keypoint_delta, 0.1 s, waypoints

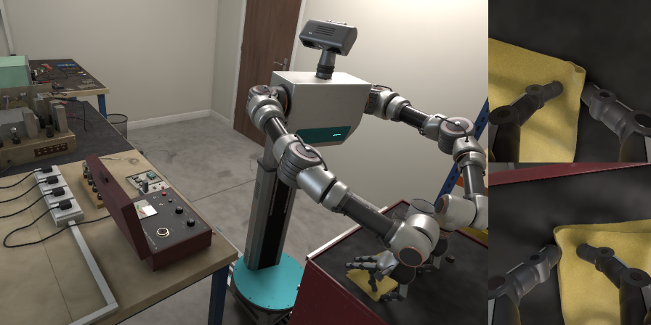R 465 702 603, -6 100 8, -60 -10 79, 14, tips 0 -18 145, 23 103 129, 0 14 147, -23 102 129. L 618 702 718, -6 99 8, 60 10 -79, 14, tips 0 18 145, 23 -102 130, 0 -14 147, -23 -102 130. Base. Camera 1682, 6 48 87, 99 -11 0

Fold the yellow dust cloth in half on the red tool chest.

R499501501496499505504501495t500504500i500500500m500496500r500500500 L499501501497500504504501496t500497500i500499499m500503500r500499499 B499500500
